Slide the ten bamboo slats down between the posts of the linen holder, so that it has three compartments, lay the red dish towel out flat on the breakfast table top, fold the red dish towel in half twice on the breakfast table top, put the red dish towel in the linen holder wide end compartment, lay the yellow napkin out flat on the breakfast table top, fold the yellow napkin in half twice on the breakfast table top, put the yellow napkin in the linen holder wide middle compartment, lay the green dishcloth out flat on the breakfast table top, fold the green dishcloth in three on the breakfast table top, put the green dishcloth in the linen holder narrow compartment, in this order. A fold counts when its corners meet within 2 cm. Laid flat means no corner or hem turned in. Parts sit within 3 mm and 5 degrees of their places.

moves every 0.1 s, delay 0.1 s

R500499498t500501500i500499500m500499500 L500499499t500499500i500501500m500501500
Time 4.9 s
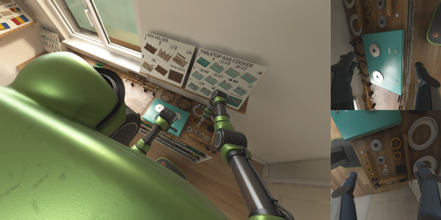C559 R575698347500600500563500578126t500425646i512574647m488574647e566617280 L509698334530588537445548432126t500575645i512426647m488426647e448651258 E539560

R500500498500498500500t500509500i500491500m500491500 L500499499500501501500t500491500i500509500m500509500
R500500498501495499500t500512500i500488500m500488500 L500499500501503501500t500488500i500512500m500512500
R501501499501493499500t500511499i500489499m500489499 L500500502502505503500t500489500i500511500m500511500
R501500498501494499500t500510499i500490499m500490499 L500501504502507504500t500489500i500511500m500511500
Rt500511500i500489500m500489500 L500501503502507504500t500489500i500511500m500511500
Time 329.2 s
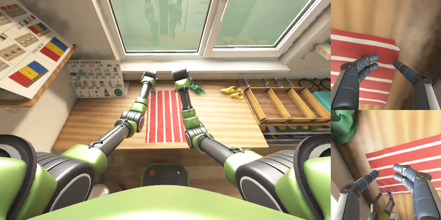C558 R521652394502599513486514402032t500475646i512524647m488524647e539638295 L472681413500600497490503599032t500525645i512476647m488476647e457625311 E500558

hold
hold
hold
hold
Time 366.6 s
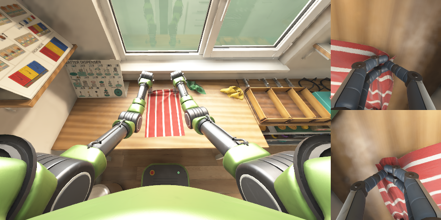C558 R521684415500600499485499401000t500494645i512504646m488505647e538622314 L466684413501600498490502599000t500505643i512496644m488502644e454626310 E500558

R499479484 L501479486
R499482487 L502483488
R499487491 L502487492
R500492494
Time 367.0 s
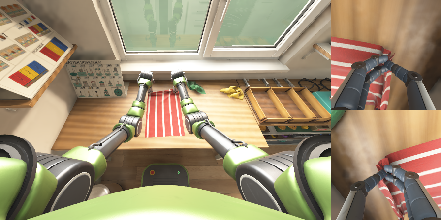C558 R520678411500600499486499401000t500494645i512504646m488505647e538626310 L466678409501600499490501599000t500505643i512496644m488502644e454630307 E500558

L500496497
R500498498 L500498498
hold
hold
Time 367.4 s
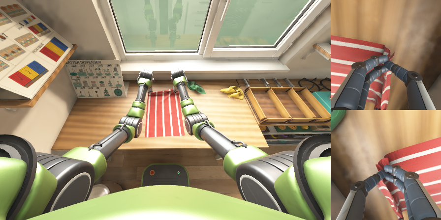C558 R520676410500600499486499401000t500494645i512504646m488505647e538627309 L466676408501600498490502599000t500505643i512496644m488502644e454631306 E500558

hold
hold
R500499500
hold
hold
R500499499
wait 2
R500497497 L500496497
R500494494 L500493495
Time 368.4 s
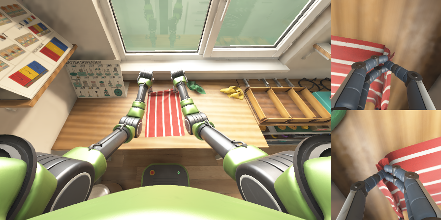C558 R520676410500600499486499401000t500494645i512504646m488505647e538627309 L466676408500600498490502599000t500505643i512496644m488502644e454631306 E500558

R501490489501500500500 L500489490501500500500
R501486485 L500485486
R502482480502500500500 L500481481502500500500
R502478477502500500500 L500479478502500501500
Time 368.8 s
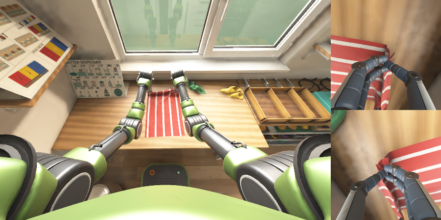C558 R520674408500600499485499401000t500494645i512504646m488505647e538629307 L466674405501600499490501599000t500505643i512496644m488502644e454632304 E500558

R502476476502500500500 L501477476502500501500
R502476476502500499500 L501477475502500501500
R501477475502500499500 L502477475502500500500
R501477475502500499500 L502477475502500500500
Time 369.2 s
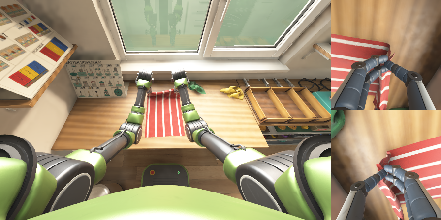C558 R521667401500600502486502401000t500494645i512504646m488505647e539634301 L467667399500600502490498599000t500505643i512496644m488502644e453636299 E500558

R500477475502500500500 L502477475502500500500
R500477475502500500500 L502477475502500500500
R500477476502500500500 L502477474502500500500
R501477475502500499500 L502476474502500501500
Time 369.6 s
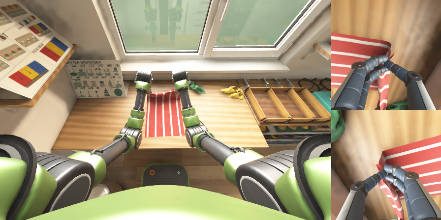C558 R521660394501600505486505401000t500494645i512504646m488505647e539638296 L467660391500600504490496599000t500505642i512496644m488502644e453640294 E500558

R502476476502500499500 L501475474502500501500
R503476476502500499500 L500475474502500501500
R503475476502500500500 L499475475502500500500
R504474476502500500500 L499477475502500500500
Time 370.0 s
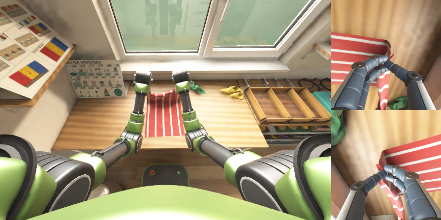C558 R522653387501600507486507401000t500494645i512504646m488505647e540640292 L468653384499600507490493599000t500505642i512496644m488502644e454642290 E500558

R503478473502500500500 L499481473502500500500
R503485471 L500486471
R502496470 L500497470
R502506471499500500500 L501506470499500500500
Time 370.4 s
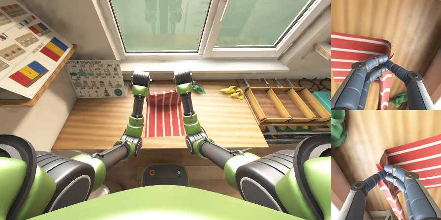C558 R523646379501599510486510402000t500494645i512504646m488505647e540642289 L467646376499600510490490599000t500505642i512496644m488502644e453644286 E500558

R501514472498500500500 L501514471498500500500
R501518472 L501517473
R502520472498500500500 L501518473497500500500
R503520472498500500500 L501518472
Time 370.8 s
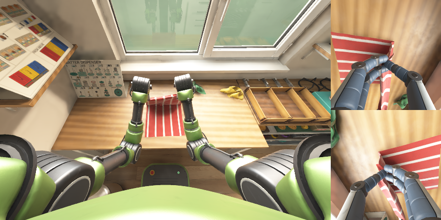C558 R523649370501600509486509401000t500494645i512504646m488505647e542646282 L468649367499600509490491599000t500505642i512496644m488502644e452648278 E500558

R503519473497500500500 L501517472497500500500
R503519473 L501517472
R502519473498500500500 L501518472498500500500
R502518473498500500500 L501520472498500500500
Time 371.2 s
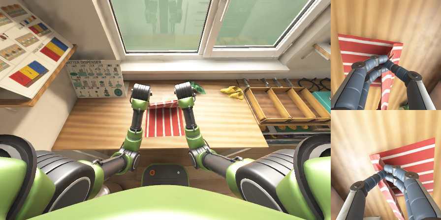C558 R524655362501600506486507401000t500494645i512504646m488505647e544650273 L468655358499600506490494599000t500505642i512496644m488502644e451651270 E500558

R501518473498500501500 L501519471498500500500
R501518473498500501500 L502519471498500500500
R501519474498500501500 L502519471498500499500
R502520474498500500500 L502519472498500499500
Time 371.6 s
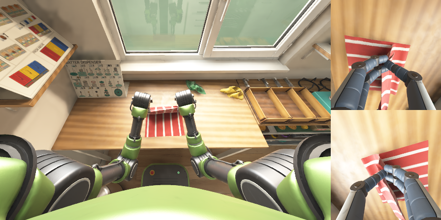C558 R524661353501600504486504401000t500494645i512504646m488505647e547652265 L468661350499600504490496599000t500505642i512496644m488502644e448653261 E500558

R501520473498500500500 L501519472497500500500
R501520473498500500500 L501519474
R500518475498500500500 L502516476498500500500
R500515478498500500500 L502514480
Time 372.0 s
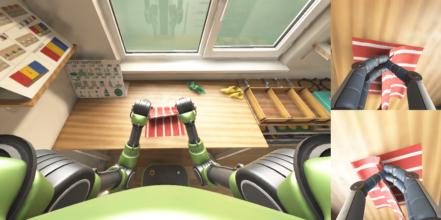C558 R525668345500600502486502401000t500494645i512504646m488505647e550654256 L469667341500600502490498599000t500505642i512496644m488502644e446654252 E500558

R500511483 L501511484
R500508487 L500509488499500500500
R501505492 L500505492
hold
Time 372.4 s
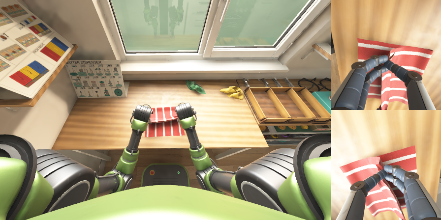C558 R525672340501600501486501401000t500494645i512504646m488505647e552654250 L469671336500600500490500600000t500505642i512496644m488502644e444654246 E500558

hold
R500500499
L500500499
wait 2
R500501496501500500500 L500501497501499500500
R500504493503500500500 L501503495503499500500
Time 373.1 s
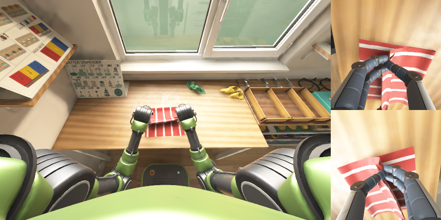C558 R525673339501600500486501401000t500494645i512504646m488505647e552654249 L469672335500600500490500600000t500505642i512496644m488502644e443654245 E500558

R500507489505500500500 L501507491506500500500
R500510486508500499500 L501511487508500501500
R499511485509500499500 L500513484509500501500
R499512484510500499500 L499513484509500501500
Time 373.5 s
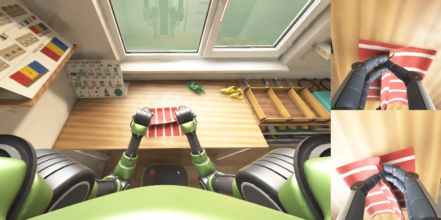C558 R525674336501600505486505401000t500494645i512504646m488505647e554654244 L469674333500600505490495599000t500505642i512496644m488502644e441654240 E500558

R499512484510500499500 L499513485509500501500
R500513484510500499500 L500513485510500501500
R500513484509500498500 L501514485510500501500
R500513485509500498500 L501513486510500501500
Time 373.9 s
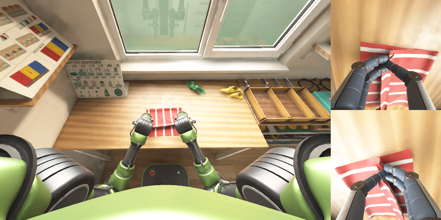C558 R525678332502599515486515402000t500494645i512504646m488505647e560654234 L469679329498599514490485598000t500505642i512496644m488502644e436653230 E500558

R500511487508500499500 L501512488508500500500
R501510490507500499500 L501509490506500500500
R501506493 L500506493504501500500
L500503496
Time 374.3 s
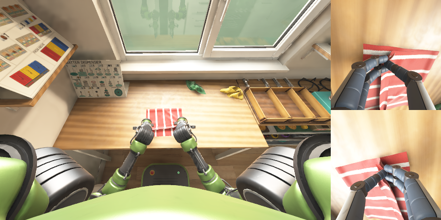C558 R525682328504597524486524404000t500494645i512504647m488505647e566652227 L470682325498597524490476597000t500504642i512496644m488502644e430651223 E500558

R500501498t500528482
hold
hold
hold
hold
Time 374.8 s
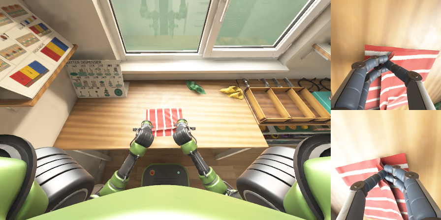C558 R525683328504596526486526404000t500494645i512504647m488505647e567651226 L470683324498597525491474596000t500504642i512496644m488502644e428650221 E500558

hold
R500500500
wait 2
Rt500523485i500482489m500481489 Lt500482489i500513493m500511492
R500500499t500502496i500502497m500501497 Lt500502499i500495500m500491500
Rt500479501i500524500m500522500 Lt500523503i500477503m500469503
Rt500471502i500531501m500529501 Lt500531504i500469503m500464503
Rt500469502i500529501m500529501 Lt500531503i500471502m500470502
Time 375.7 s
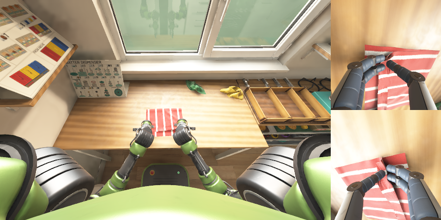C558 R525683328504596526486526404014t500484644i512516646m488515646e567651226 L470683324498597525491474596015t500516644i512484646m488485646e428650221 E500558

Rt500482500i500516500 Lt500517501i500483500
Rt500493500 Li500493499
hold
Rm500501500
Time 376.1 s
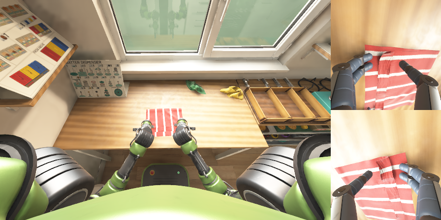C558 R525683327504596526486526404060t500461646i512538646m488538646e567651226 L470683324498597525491474596060t500539646i512462646m488462647e428650221 E500558

Lt500500499
R500500500498500500500 L500500500499499500500
R500500500496500501500 L500500500496499500500
R500500500492500501500 L500500500492499499500
R500499500487500502500 L499500500487500499500
R500498500484500502500 L500499500484500498500
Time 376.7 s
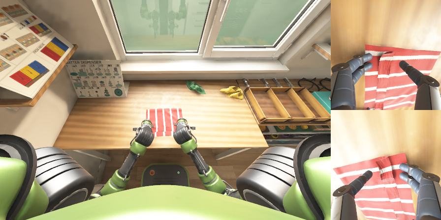C558 R525683328504597524486524404060t500461646i512538646m488538646e566652227 L470683325498597524490476597060t500539645i512462646m488462647e430651222 E500558

R499497500482500503500 L500498500482500498500
R499498500483500503500 L500497500482500498500
R499498499485500502500 L500497500485500498500
R499499499489500501500 L500498500489501499500
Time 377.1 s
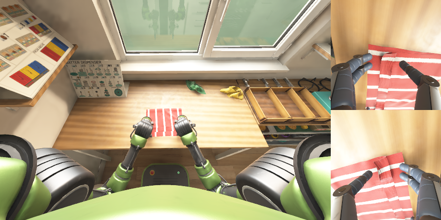C558 R524683327501600505486505401060t500461646i512538646m488538646e560654234 L469683324500600504489496599060t500539645i512462646m488462647e436653229 E500558

hold
hold
hold
hold
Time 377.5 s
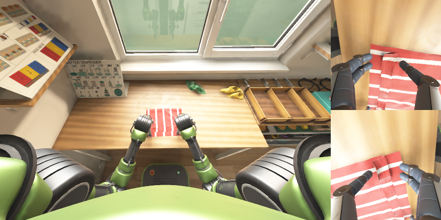C558 R524683327500600495486495401060t500461646i512538646m488538646e557654238 L469683324501600495490505599060t500539645i512462646m488462647e439654234 E500558

R501502498 L500501497
R501503496 L500503495
R501504491 L500503491
R501503486 L500502487
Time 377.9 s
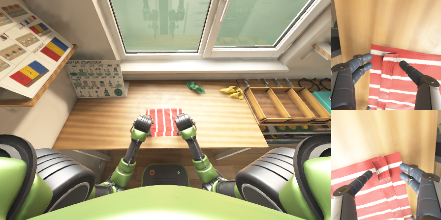C558 R524684326500600495486495401060t500461646i512538646m488538646e557654238 L469683323501600495490505599060t500539645i512462646m488462647e438654234 E500558

R501502483 L500501484
R502500482 L500501482
R502500482 L500501482
R501499483 L500500482
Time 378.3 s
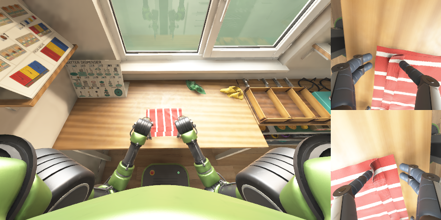C558 R525684322500600495486495401060t500461646i512538646m488538646e560654234 L469684319501600495490505599060t500539645i512462646m488462647e436653230 E500558

R501499482 L500499482
R501498482 L499499482
R501499484 L499500484
R501499488 L499500487
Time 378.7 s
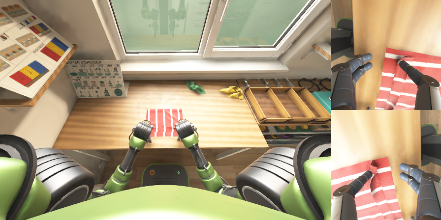C558 R525684317500600495486495401060t500461646i512538646m488538646e563653230 L469684314501600495490505599060t500539645i512462646m488462647e433652226 E500558

R501500492
hold
L500500498
hold
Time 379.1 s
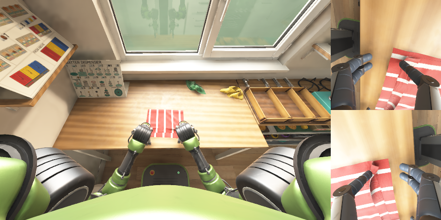C558 R525684314500600495486495401060t500461646i512538646m488538646e564652228 L469684311501600495490505599060t500539645i512462646m488462647e431651223 E500558

hold
R499499497 L500492499
R498499495 L499483500
R497499491 L494472502500499500500
R496498488 L486466505501497500500
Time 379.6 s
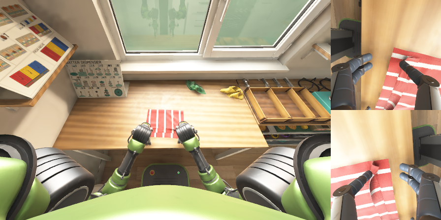C558 R525684313500600495486495401060t500461646i512538646m488538646e565652227 L469682311501600495490505599060t500539645i512462646m488462647e432651223 E500558

R493498485 L476466508502496500500
R490499485 L466471511503494501500
R485500489 L459477514504493502500
R481501495 L455480515504493502500
